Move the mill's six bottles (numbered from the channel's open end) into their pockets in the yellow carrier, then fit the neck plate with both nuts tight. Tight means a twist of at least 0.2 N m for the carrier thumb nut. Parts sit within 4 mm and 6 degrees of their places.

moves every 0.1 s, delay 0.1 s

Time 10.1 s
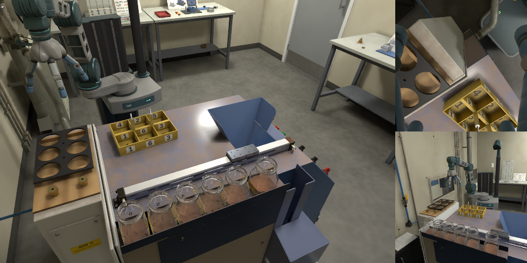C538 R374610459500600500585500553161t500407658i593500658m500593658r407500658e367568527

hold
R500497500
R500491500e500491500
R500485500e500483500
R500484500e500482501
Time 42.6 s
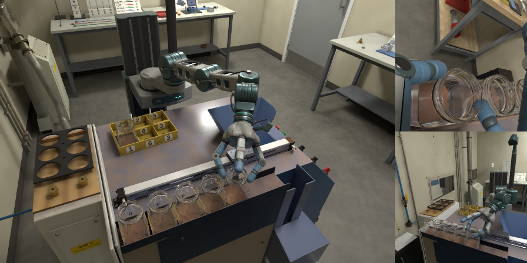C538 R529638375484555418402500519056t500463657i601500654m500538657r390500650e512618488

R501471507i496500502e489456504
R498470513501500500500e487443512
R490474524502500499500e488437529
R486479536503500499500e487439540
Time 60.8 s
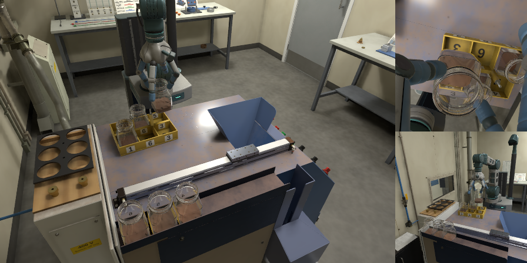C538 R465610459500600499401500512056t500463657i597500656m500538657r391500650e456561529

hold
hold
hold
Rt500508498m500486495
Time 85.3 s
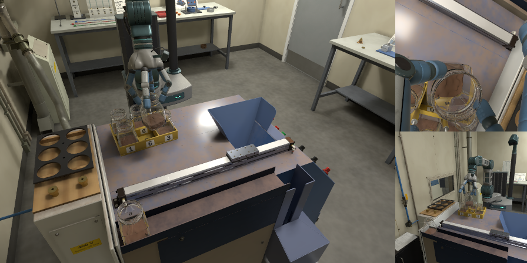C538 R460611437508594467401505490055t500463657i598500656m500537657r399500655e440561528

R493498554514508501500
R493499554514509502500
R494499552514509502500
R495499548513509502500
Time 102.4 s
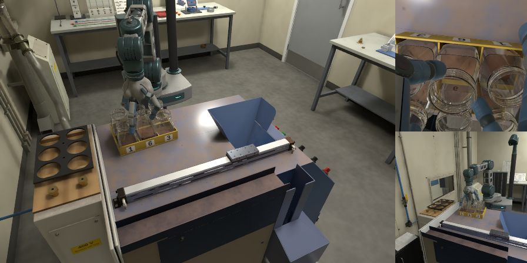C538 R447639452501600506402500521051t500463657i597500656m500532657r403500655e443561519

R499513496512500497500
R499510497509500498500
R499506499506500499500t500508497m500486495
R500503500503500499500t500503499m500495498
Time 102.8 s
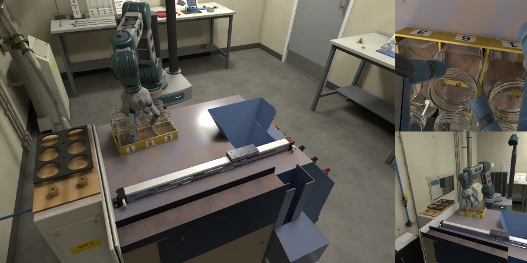C538 R447644450505597523402500521051t500463657i597500656m500532657r403500655e443564505

Rt500499500m500501500
Rt500497500m500504500
Rt500495500m500505500
R500501499t500492500i513500493m500512500r487500493
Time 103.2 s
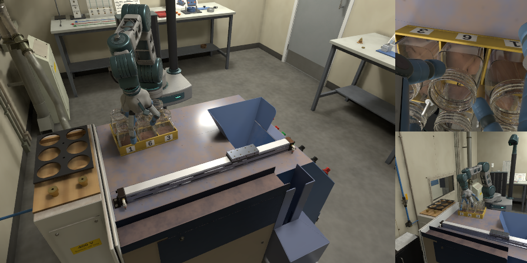C538 R447645451505597525402500521055t500460657i597500656m500534657r403500655e443565503

Rt500496501i518500489m500513501r484500491
Rt500500501i518500489m500512501r480500488
Ri515500489m500509501
Rt500501500i510500492r491500493
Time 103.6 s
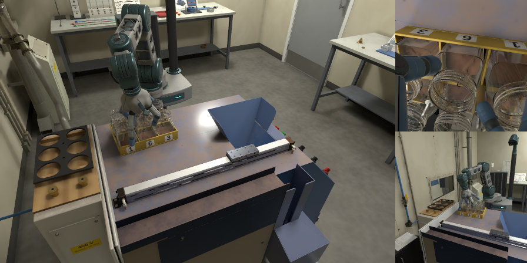C538 R447645450505597525402500521070t500455657i613500647m500544657r388500647e443565503

Rr494500494
Ri503500497r495500496
Ri502500498m500502500
Rm500501500
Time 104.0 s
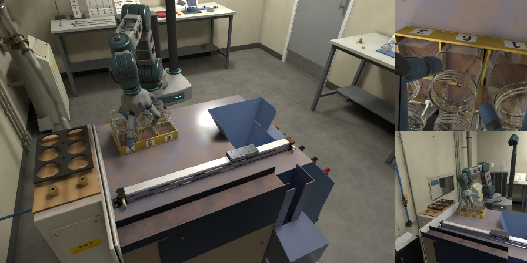C538 R447645450505597525402500521072t500456657i623500639m500548657r378500639e443565503

R500499500499500500500
R500496500497500500500m500500501
R500490501494499501500m500499501
R500482502491499502500
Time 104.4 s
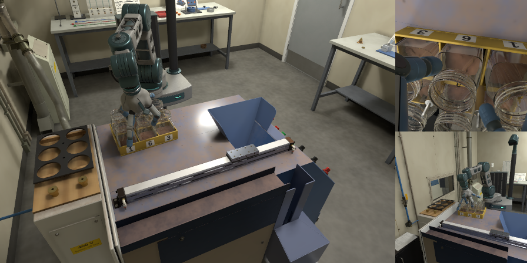C538 R447644450505597523402500521073t500456657i624500638m500548657r376500638e443564505

R500475503488500503500m500498500
R500471503485500503500m500498500e497493539
R501470503485500503500
R500472502486500503500
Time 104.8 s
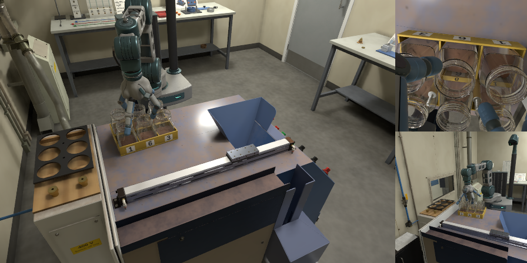C538 R447635451501600506402500521071t500456657i624500638m500546658r376500638e443561518

R501479502489500503500t500488500m500511499
R501486501493500502500t500476500m500523499
R500492500496500501500t500467500m500533500
Rt500465500m500537500
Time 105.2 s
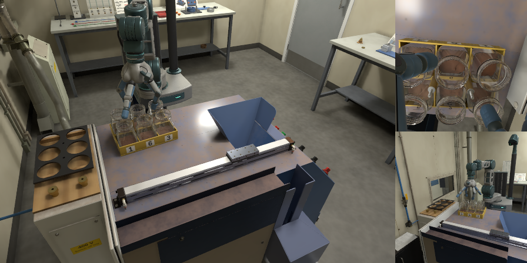C538 R447625451498599489402500521092t500444658i624500638m500555658r376500638e442561530

Rt500475500m500524501
Rt500486499m500516499
hold
hold
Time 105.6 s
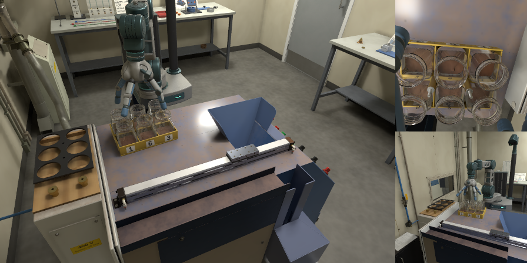C538 R447625451498599488402500521161t500408658i624500638m500590659r376500638e443561530

B493500508
B480500522
R500498503 B467499538
B457498552
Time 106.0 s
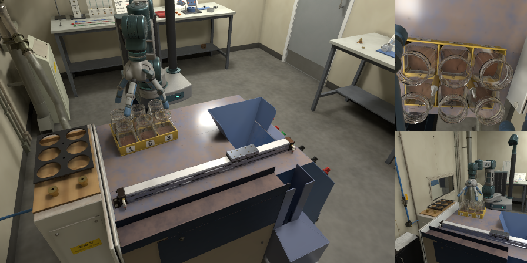C538 R449625454498599488402500518161t500407658i624500638m500593658r376500638e442561534

R501500501 B449497561
B443496566
B440496567
R500499501 B441496565
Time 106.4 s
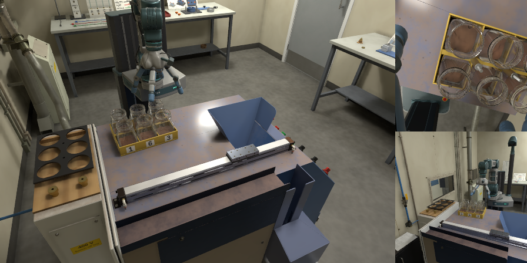C538 R462625479500599488400500500161t500407658i624500638m500594658r376500638e440561556

B446497560
B454498551
R500501498 B464498539
B477499527
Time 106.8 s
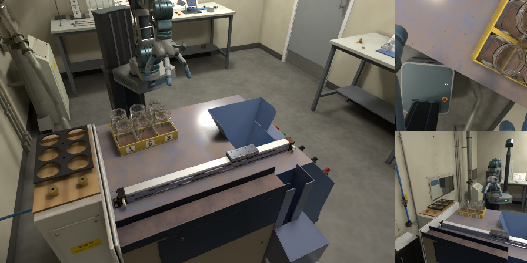C538 R468624507503599488402500481161t500407658i624500638m500594658r376500638e432561578

R500501498 B490499510
R500501498 B492500494
B482500481
B469500469
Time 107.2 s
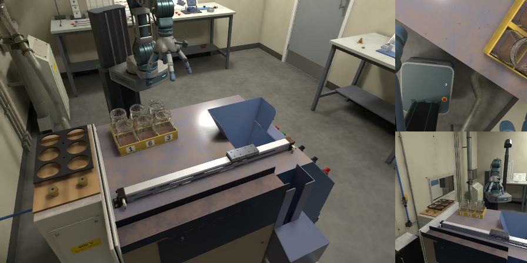C538 R467625514503599488403500477161t500407658i624500638m500593658r376500638e428561584

R497498502 B457501458
R498500499 B448502447
B443503442
B441503441
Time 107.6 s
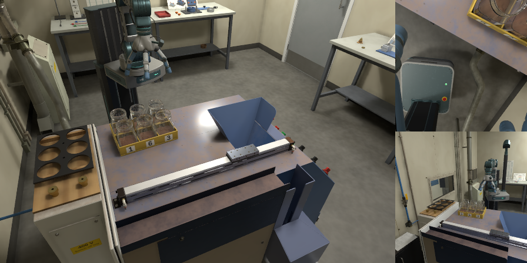C538 R439625519501599488401500488161t500407658i624500638m500593658r376500638e410561593

B443503444
B448503449
R501500500 B456502457
B467502469
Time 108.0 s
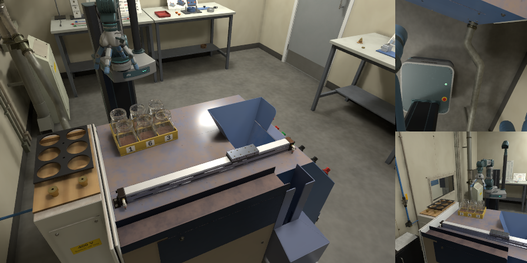C538 R402625531500599488400500506161t500407658i624500638m500593658r376500638e385561609

B480501481
R502501498 B494501492
R503501498 B510501490
B525500474
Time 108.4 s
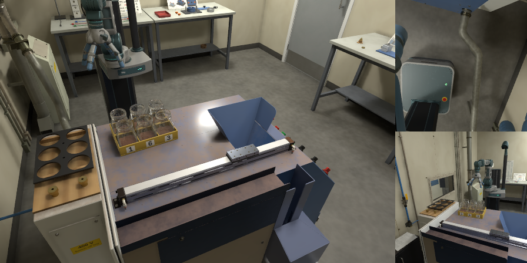C538 R388624537499599488401501513161t500407658i624500638m500594658r376500638e377561616

R500501498 B539499455
R498501498 B549498442
B554497437
B555497436
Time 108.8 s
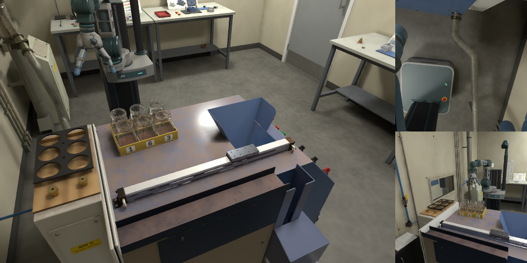C538 R380625521497599488403500524161t500407658i624500638m500593658r376500638e378561601

B551498443
B542498453
B530499466
B515500484
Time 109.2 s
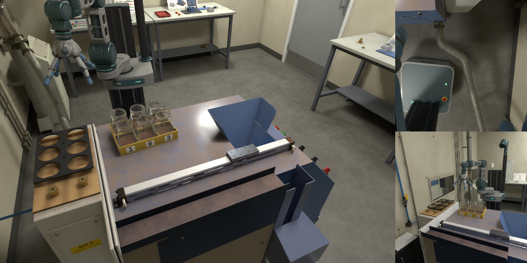C538 R364625500495599489409500541161t500407658i624500638m500593658r376500638e376561579

R501499502 B508500499
B513500508
B526500514
B538501519
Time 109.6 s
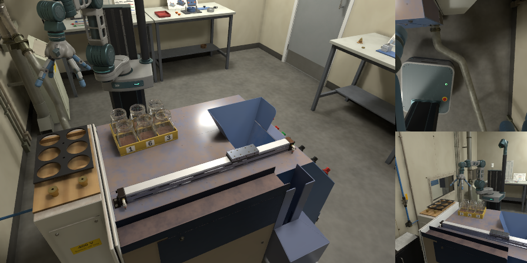C538 R363624493495599489410501543161t500407658i624500638m500593658r376500638e378561569

B547501523
R501500500 B554501525
B560501526
B562502529
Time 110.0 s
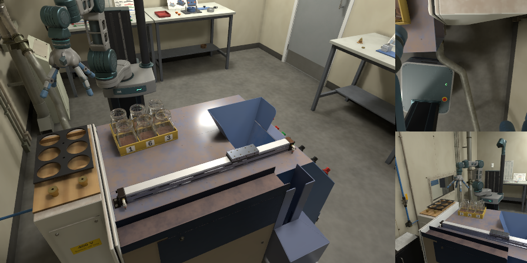C538 R376625474496599488407500537161t500407658i624500638m500593658r376500638e385561553

B561502529
B557501526
B551501522
B543501520
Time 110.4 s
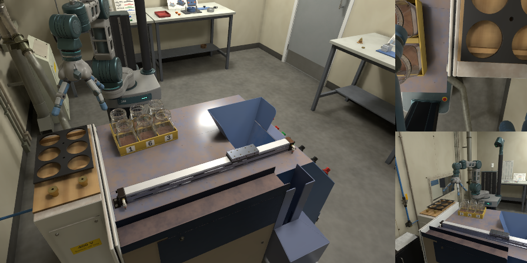C538 R396625448497599488404500529161t500407658i624500638m500593658r376500638e398561528

B533501515
B521500508
B508500503
hold
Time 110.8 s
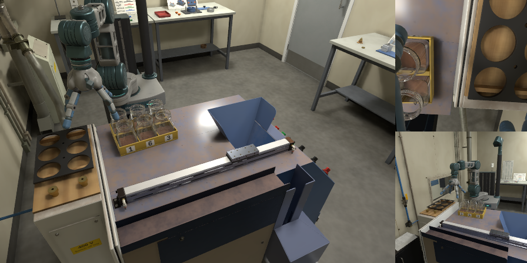C538 R408625434497599488403500524161t500407658i624500638m500593658r376500638e406561514

hold
hold
hold
hold
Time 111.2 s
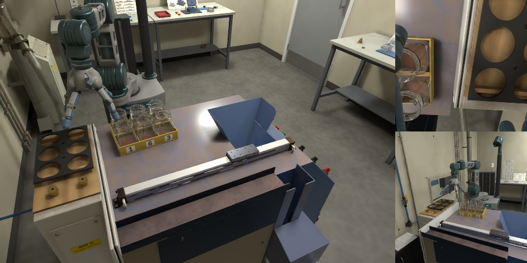C538 R408625434497599488403500524161t500407658i624500638m500593658r376500638e406561514

R497500499500498500500
R494500496500496500500
R488500493500492500500
R484500490500488500500
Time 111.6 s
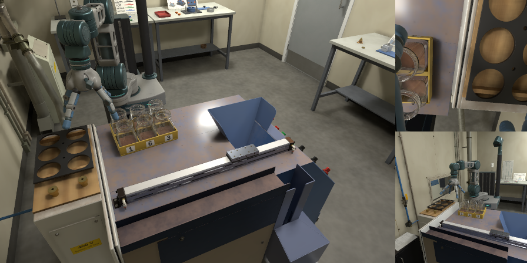C538 R407625433498599488402500521161t500407658i624500638m500593658r376500638e405561513

R479501487500485500500
R476502486500483500500
R475504486500483500500
R476507486499483500500
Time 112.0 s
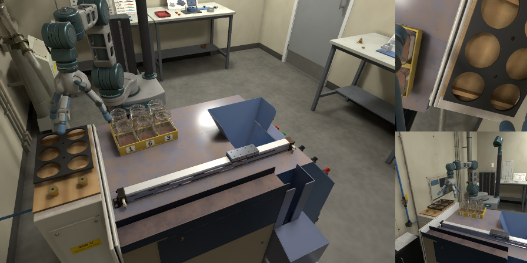C538 R399625428500599488400500500161t500407658i624500638m500593658r376500638e401561508

R477510486499483500500
R478511486500483500500
R480511488500484500500
R483511490500487500500
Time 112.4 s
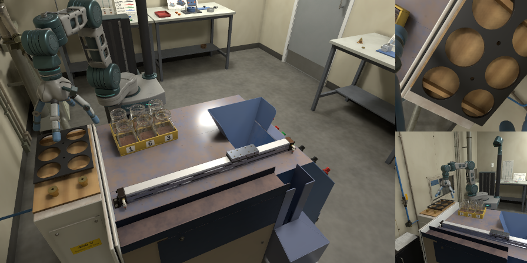C538 R389629422503599489403500474161t500407658i624500638m500593658r376500638e395561501

R488508493500491500500
R493505495499494500500
hold
R499501500
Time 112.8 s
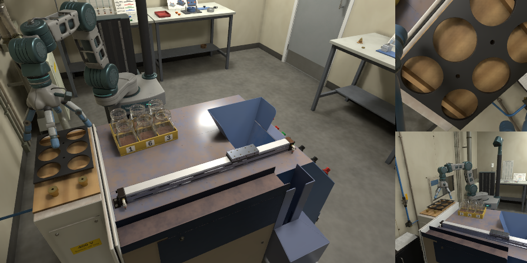C538 R384633419505599489409500460161t500407658i624500638m500593658r376500638e391562497

hold
hold
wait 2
R501500500
R502500500
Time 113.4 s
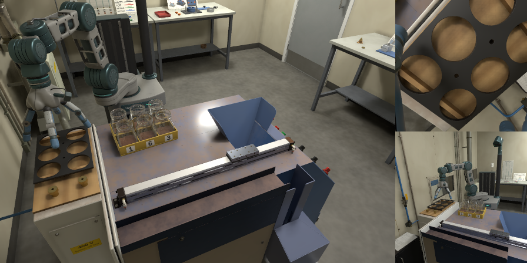C538 R383633419505599489409500459161t500407658i624500638m500593658r376500638e391562497

hold
hold
hold
R499505500
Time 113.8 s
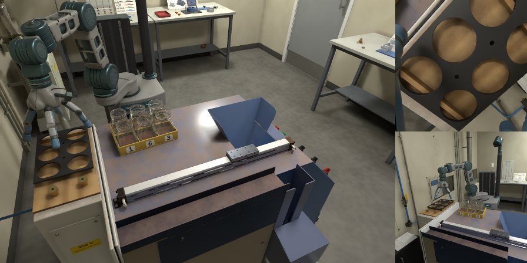C538 R384633419505599489409500459161t500407658i624500638m500593658r376500638e392562497

R499512499
R498521498
R499526497
R499524498
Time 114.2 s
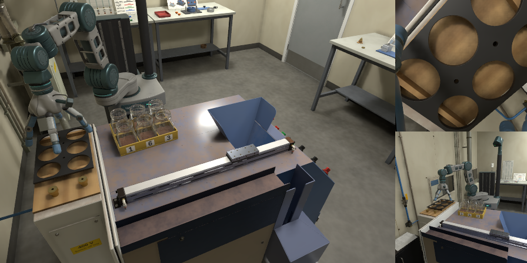C538 R383639418505599489409500459161t500407658i624500638m500593658r376500638e391562496

R500518499500500500500
R500513500
R500510500
R499506500
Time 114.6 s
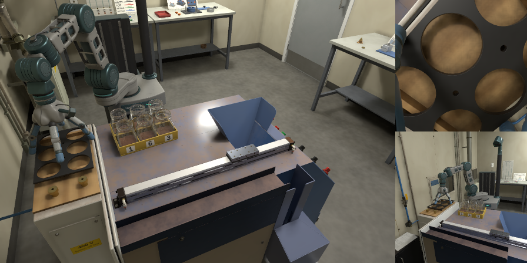C538 R383647418505599489409500459161t500405657i624500638m500594657r376500638e391563494

R499503500t500502501
Rt500503501
Rt500507503i499500501m500493503
Rt500511504i497500503m500486505r503500503
Rt500514505i494500505m500481506r507500506
Ri493500505r507500506
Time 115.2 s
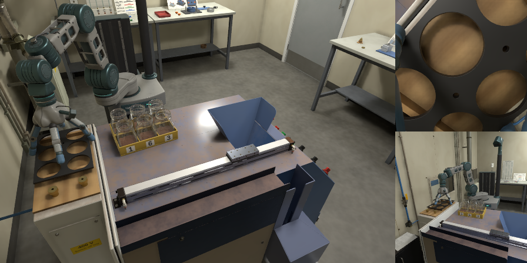C538 R383648418505599489409500459161t500405657i623500639m500594657r377500639e391563493

Ri493500505r507500505
Ri493500505r507500505
Ri493500505r507500505
Ri493500505r507500505
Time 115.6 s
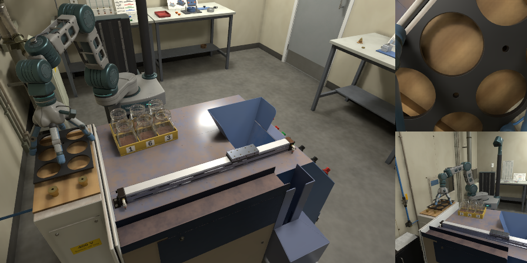C538 R383647418505599489409500459161t500405657i615500645m500594658r386500646e391563493

Ri493500504r507500505
Ri493500504r507500504
Ri494500504r505500503
R500502500
